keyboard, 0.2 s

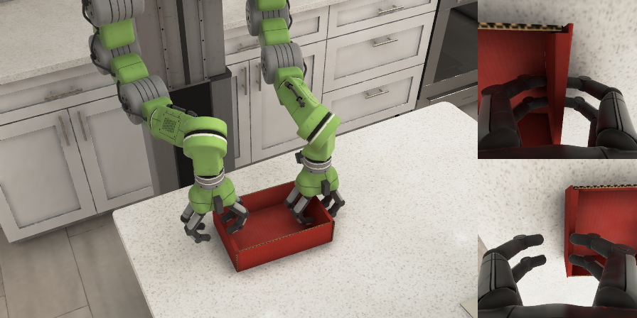R -75 859 785, 2 100 -1, 94 -2 35, 36, tips 18 -26 131, 18 25 130, -18 26 131, -18 -26 130. L 150 913 872, 2 100 -6, 93 0 36, 18, tips 18 13 125, 18 -21 129, -18 -21 128, -18 11 129. Base. Camera 923, -2 64 77, 100 3 0

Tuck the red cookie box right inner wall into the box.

R> d1 z10 L> d1 x18 thumb 0 1 2 index 0 -1 3 middle 0 -1 2
